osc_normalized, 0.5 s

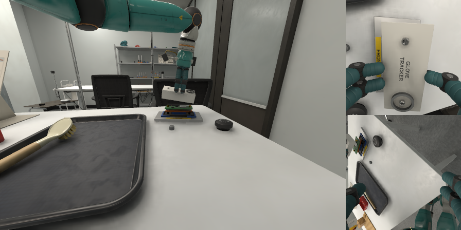R 436 -257 960, 23 60 -77, -27 -72 -64, 109, tips 0 -64 145, 12 63 146, -12 62 147. L 667 209 866, 9 19 -98, 94 31 15, 51, tips 0 37 135, 12 -32 131, -12 -31 131. Base. Head 22 17. Camera 178 36 923, 88 36 -29, 38 -92 0

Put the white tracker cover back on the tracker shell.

[0.000, 0.000, 0.000, 0.000, 0.000, 0.000, -0.74, 0.000, 0.000, 0.000, 0.000, 0.000, 0.000, 0.000, 0.000, 0.000, 0.000, -0.001, -0.033, -0.146, 0.117, 0.000, 0.43, 0.000, 0.000, 0.000, 0.000, 0.000, 0.000, 0.000, 0.000, 0.000, 0.000, 0.000, 0.000, 0.000, 0.000]
